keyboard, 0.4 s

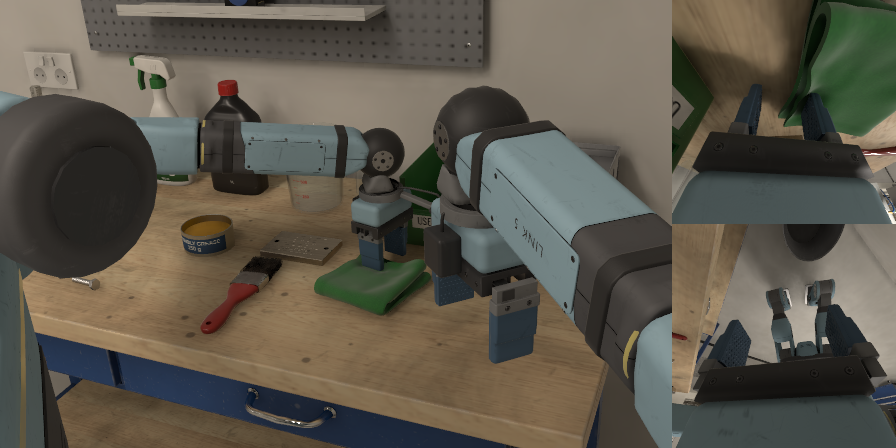R 103 397 630, 0 100 0, 34 0 -94, 94. L 34 610 1172, 0 100 0, -64 0 -77, 51. Camera 1536, -3 43 90, 100 7 0

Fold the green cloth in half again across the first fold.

L> d2 r37 s25 z6
